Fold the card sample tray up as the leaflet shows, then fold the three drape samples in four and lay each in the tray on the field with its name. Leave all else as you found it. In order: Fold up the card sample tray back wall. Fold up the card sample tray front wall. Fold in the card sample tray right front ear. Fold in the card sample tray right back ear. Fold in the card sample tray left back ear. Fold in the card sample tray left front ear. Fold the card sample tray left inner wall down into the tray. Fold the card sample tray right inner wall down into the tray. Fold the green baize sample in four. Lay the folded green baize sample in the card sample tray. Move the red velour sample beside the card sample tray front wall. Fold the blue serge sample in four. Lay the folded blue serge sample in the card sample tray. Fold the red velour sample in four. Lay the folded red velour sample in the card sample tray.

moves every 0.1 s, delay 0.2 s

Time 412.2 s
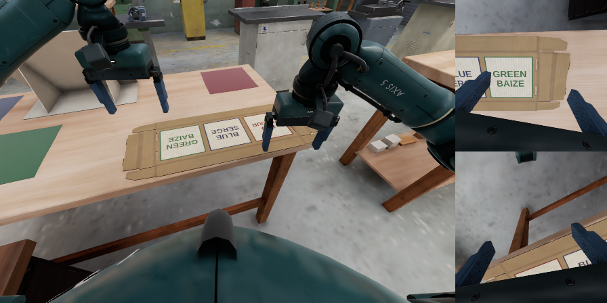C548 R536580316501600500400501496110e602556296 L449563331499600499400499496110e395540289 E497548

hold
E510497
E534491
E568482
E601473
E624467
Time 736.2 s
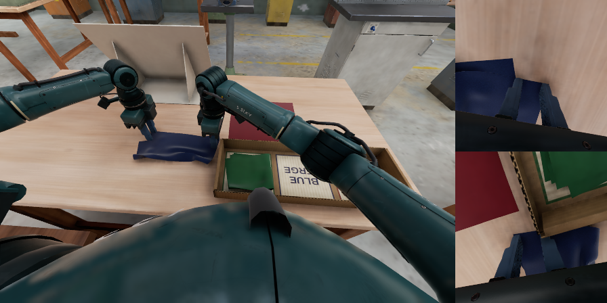C552 R490616340499600501483500401026e548570294 L434615349500600501513499599026e386553291 E510552

R500503500500500500497 L499502500500500500497
hold
R501502501499500500497 L499503501500500500497
hold
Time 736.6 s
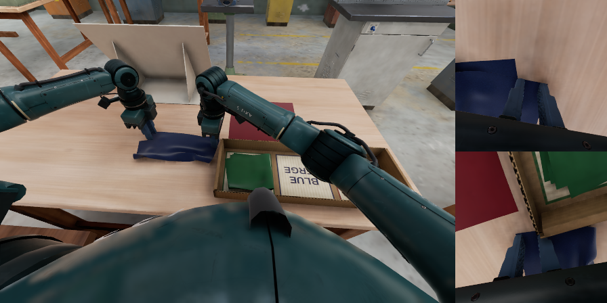C552 R490616340498600501483501401020e549570294 L434615349499600501513499599020e386553291 E510552

R500503501500500500497 L500503501501500500497
hold
R500502500500500500497 L500502500500499500497
hold
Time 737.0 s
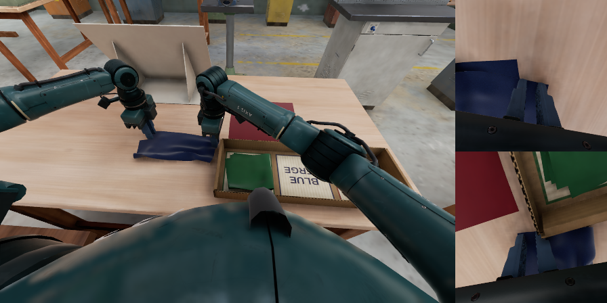C552 R490616340498600501483500401015e548570294 L434615349499600501514499599015e386553291 E510552

R501503500 L500503501500500500497
hold
L500503500500500500497
hold
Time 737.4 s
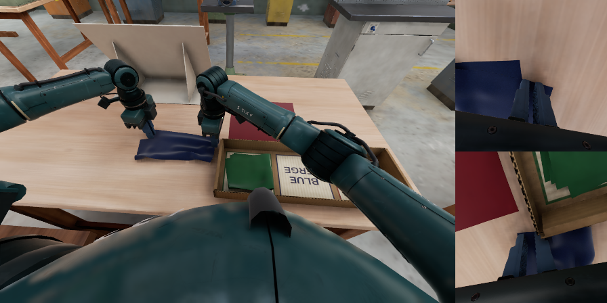C552 R490616340498600501484500401013e549570294 L434615349499600501513499599008e386553291 E510552

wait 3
R500502501 L499502500
hold
L500503501
R501503500
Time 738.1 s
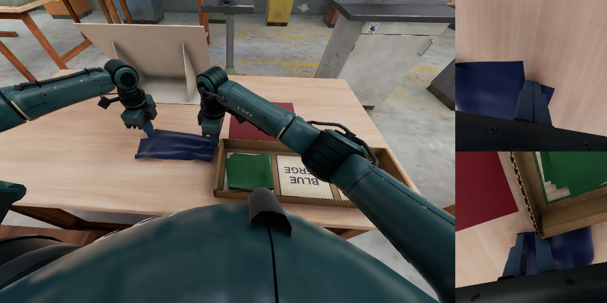C552 R490616340498600501483500401013e549570294 L434615349499600501513499599000e386553291 E510552

R501503500500500500497
R500502500500500500508
hold
R500503500
L499502500
hold
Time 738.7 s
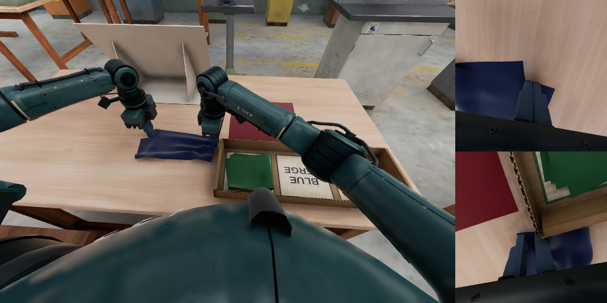C552 R490616340498600501484500401012e549570294 L434614349499600501513499599000e386553291 E510552

L499503500
hold
R501502501
hold
hold
R500503500
hold
hold
hold
hold
R501502501
hold
hold
R500503500
hold
hold
hold
hold
R501502501
hold
hold
R500503500
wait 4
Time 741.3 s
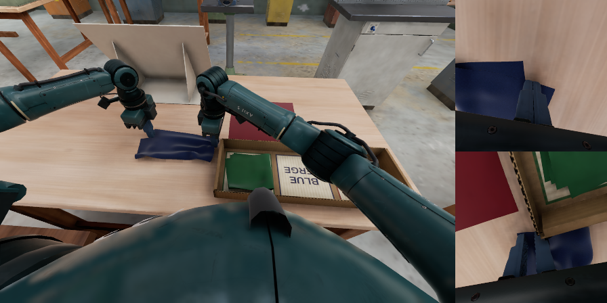C552 R490616340498600501484500401012e549570294 L434615349500600501513499599000e386553291 E510552

R501502501
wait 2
R500502500500500499506 L500500501
L500497502
R500502501500500500506 L500494502
L500493502
R501502500500500500506 L500495501
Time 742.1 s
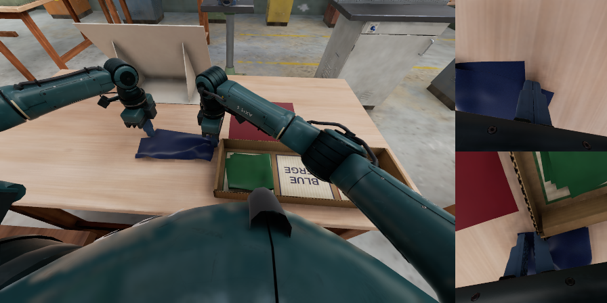C552 R490616340498600501484500401010e549570294 L434614350499600501513499599000e386552291 E510552

L500498501
hold
hold
L502500503501500500526
L503500506
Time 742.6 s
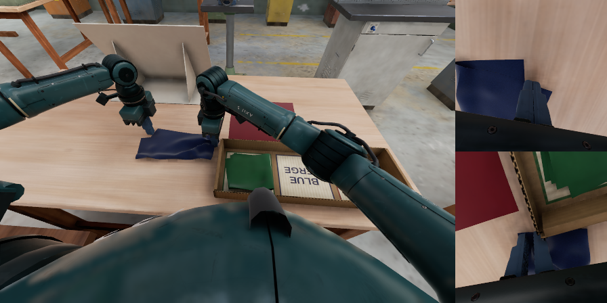C552 R490616340498600501484500401010e549570294 L434612350499600501513499599000e386552292 E510552

L504500507
L504500506
L503500504
hold
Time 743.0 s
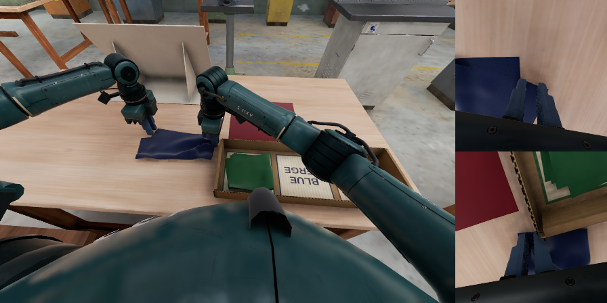C552 R490616340498600501484500401010e549570294 L435612352499600502513498599020e388552293 E510552

hold
L500501500
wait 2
L502502501500501500503
L504503501499503500500
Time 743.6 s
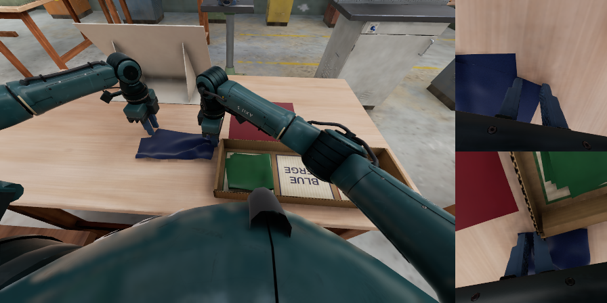C552 R490616340498600501484500401010e549570294 L435612353499600502513498599026e388552294 E510552

L505504501499505500496
L505504501499505500500
L503503501
L501501501500501500500
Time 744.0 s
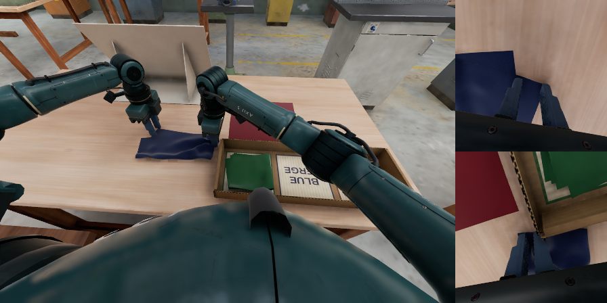C552 R490616340498600501484500401010e549570294 L437613353499600501518499598025e389553295 E510552

hold
L500500500
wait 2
L500501500
L500504500
L501507501
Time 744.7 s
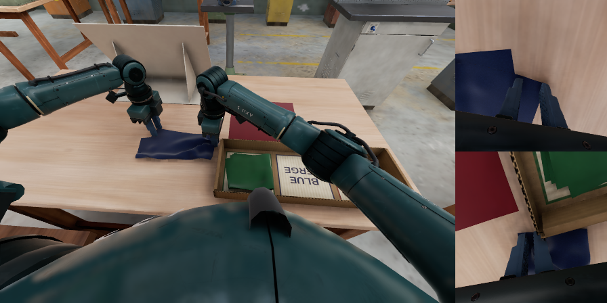C552 R490616340498600501484500401010e549570294 L438614353499600501520499598025e390553295 E510552

L501507501
L501507500
hold
L500506500
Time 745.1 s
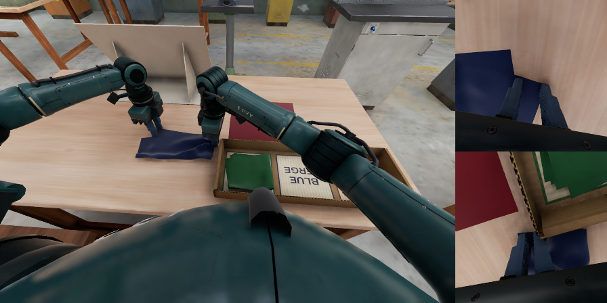C552 R490616340498600501484500401009e549570294 L438615354499600501519499598025e390554296 E510552

L500505500
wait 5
L501504500499500501500
hold
L500505500499500500500
hold
L500504500
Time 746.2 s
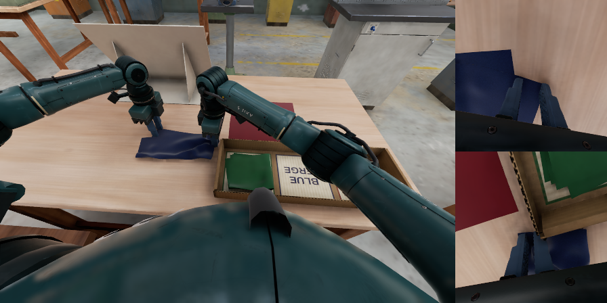C552 R490616340498600501484500401009e549570294 L438615354499600500519500598025e391554296 E510552

hold
hold
hold
L500505500501500500500
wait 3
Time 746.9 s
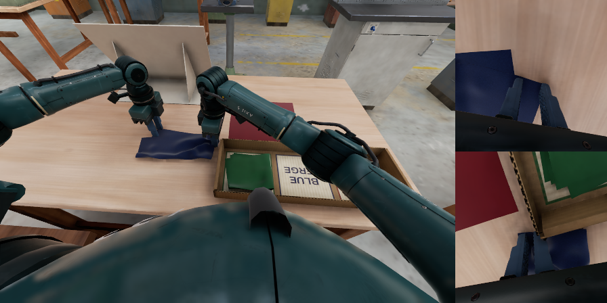C552 R490616340498600501484500401009e549570294 L438615354499600500519500598025e391554296 E510552

hold
hold
L500504500
hold
hold
hold
L500505500
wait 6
L500504500499500500500
hold
L499505500
